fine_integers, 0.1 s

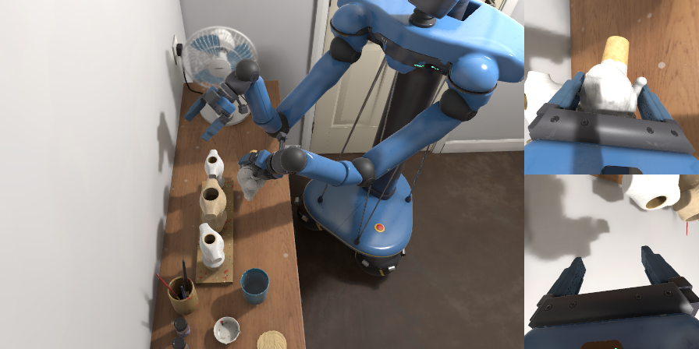R 690 -328 271, 82 -18 -54, 21 98 0, 94. L 604 -177 120, 1 -69 -72, -42 65 -63, 86. Camera 1206 416 1141, -46 -42 -78, -68 73 0
68988,-32826,27087,2227,21366,-1247,9400,60387,-17690,11973,6039,-27113,10948,8603

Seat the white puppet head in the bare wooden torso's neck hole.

68964,-32826,27087,2226,21365,-1246,9400,63537,-17504,16804,3817,-28460,12057,7609
